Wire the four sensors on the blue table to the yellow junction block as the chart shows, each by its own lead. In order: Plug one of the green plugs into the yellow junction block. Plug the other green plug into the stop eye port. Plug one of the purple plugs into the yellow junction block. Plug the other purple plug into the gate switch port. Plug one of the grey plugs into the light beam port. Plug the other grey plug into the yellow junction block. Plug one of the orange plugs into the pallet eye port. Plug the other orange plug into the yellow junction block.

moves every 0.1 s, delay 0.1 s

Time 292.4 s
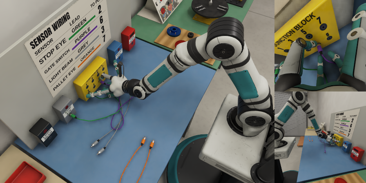C555 R461729426425546548543589483044t500471647i612463630m519526646r483523646l387463629e565618381

R506492495m499499500
R507489495m499499501
R506486496
R505486497m499498500
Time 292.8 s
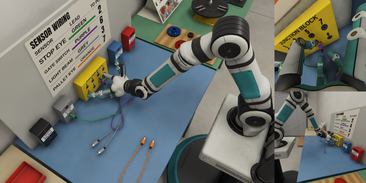C555 R463726425425546548543589483043t500471647i612463630m518525647r483524646l387463629e569615379

R503491498
hold
hold
hold
hold
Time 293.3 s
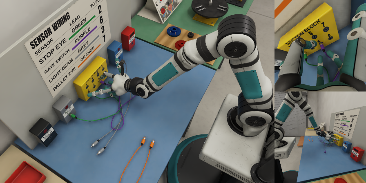C555 R463724424425546548543589483042t500471647i612463630m517524647r483524646l387463629e571614379

R501497500
R501492500e501495500
R501485500e501487500
R501479501e500481500
R501475501e502478500
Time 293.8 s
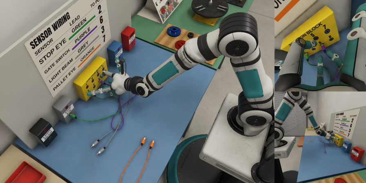C555 R463718424425546548543589483042t500471647i612463630m517524647r483524646l387463629e572609379

R501473500e503477499
R502476500e502478499
R502478500e500479500
R501479501e499479500
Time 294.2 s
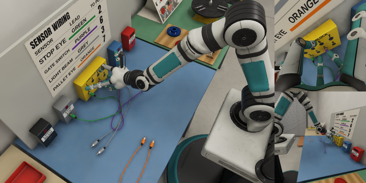C555 R463709424425546548543589483042t500471647i612463630m517524647r483524646l387463629e573600378

R501477500e500479500
R501479500e499480500
R501478500e500480500
R501480501e499480500
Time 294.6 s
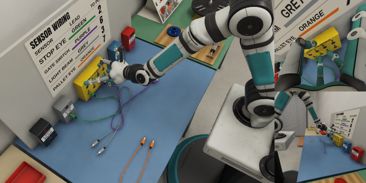C555 R463699424425546548543589483042t500471647i612463630m517524647r483524646l387463629e573591378

R502479501e500480500
R502479500e499480500
R501480500e498480500
R501484500e495482501
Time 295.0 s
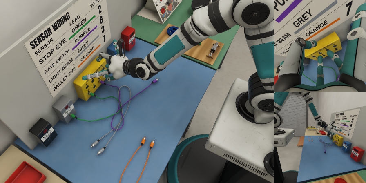C555 R463691424425546548543589483042t500471647i612463630m517524647r483524646l387463629e572582378

R501491501
hold
R502499500
hold
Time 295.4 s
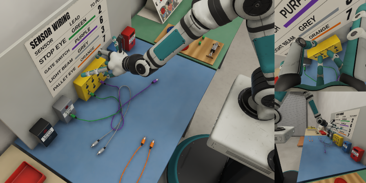C555 R463689424425546548543589483042t500471647i612463630m517524647r483524646l387463629e572580379

hold
hold
R504499501499501501500
R507500502498503501500
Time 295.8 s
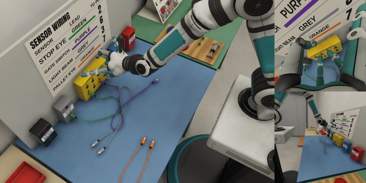C555 R464689424425546548543589482042t500471647i612463630m517524647r483524646l387463629e572580378

R512501503497507501500
R516503504497510502500
R519505504496512503500
R521506505496514503500
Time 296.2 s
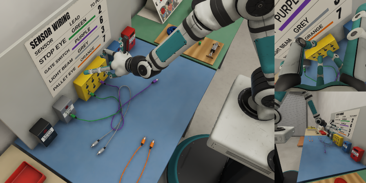C555 R470690426431546555537589472042t500471647i612463630m517524647r483524646l387463629e572580377

R522506505496515502500
R522506505496515502500
R522506504496515502500
R522507504497515501500
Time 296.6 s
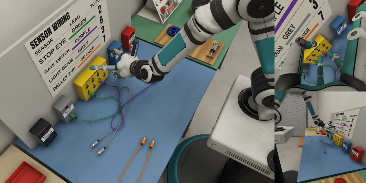C555 R479693428442548566527588460042t500471647i612463630m517524647r483524646l387463629e572580376

R521508504497515501500
R521509505497515501500
R521509504497515501500
R520509504498516501500
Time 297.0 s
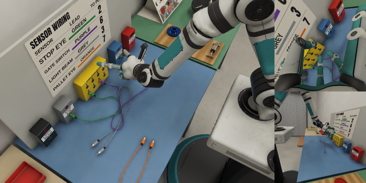C555 R489698430459551576514586451042t500471647i612463630m517524647r483524646l387463629e570581375

R519509504498516500500
R518509504498515500500
R517508504498515500500
R517507504498516500500
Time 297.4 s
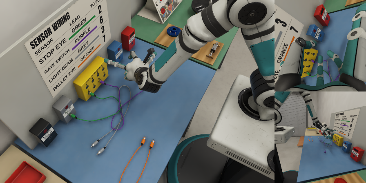C555 R496702432475552581504585447042t500471647i612463630m517524647r483524646l387463629e566583374

R516507504498516500500
R516508503498515500500
R515507503498515501500
R515507503498515501500
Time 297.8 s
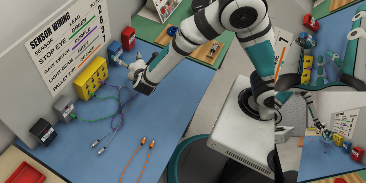C555 R503706433496555583489583445042t500471647i612463630m517524647r483524646l387463629e562585374

R515506502498515500500
R515506502497515500500
R514506502497516500500
R513506502497516500500
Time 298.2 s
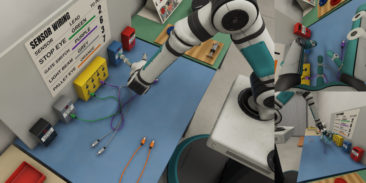C555 R510709434514558580476580446042t500471647i612463630m517524647r483524646l387463629e558588376

R513507502497515500500
R514507503497515500500
R514508503497515500500
R512508503497515500500
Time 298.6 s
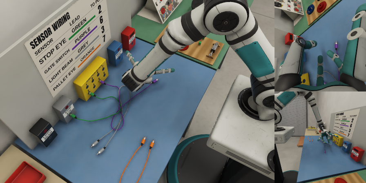C555 R515712435529561573466578448042t500471647i612463630m517524647r483524646l387463629e555591378

R512509503497515500500
R512510503497515500500
R511511503497515500500
R511513503496515499500
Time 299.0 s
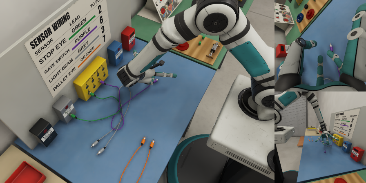C555 R520717436547564561454576455042t500471647i612463630m517524647r483524646l387463629e551595382

R509518504496515499500
R508521505496514499500
R506523505497510498500
R504522504498507498500
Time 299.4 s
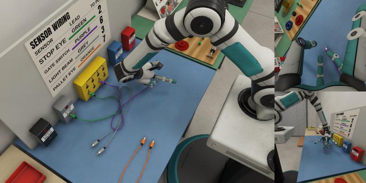C555 R523727437558566548448575460042t500471647i612463630m517524647r483524646l387463629e546603388

R503516502498504499500
R502509502499502499500
R502503501
hold
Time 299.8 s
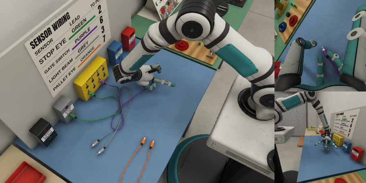C555 R524731437561565545448576460042t500471647i612463630m517524647r483524646l387463629e543608391

R501499500
hold
R501500500
R501502499
R501504499
